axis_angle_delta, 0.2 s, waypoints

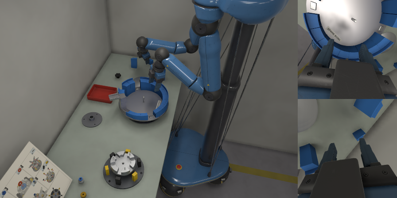R 450 -218 129, 2 -49 -87, 68 -63 37, 56. L 304 159 218, 16 -4 -99, 64 -76 14, 62. Base. Camera 84 1276 1159, 16 -72 -68, -97 -23 2

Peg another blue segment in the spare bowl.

right position: -2.5 0.7 0.0; rotation: 0.31 -0.39 -0.87 21.6
left position: 0.0 0.0 0.0
base: 0.0 0.0 0.0
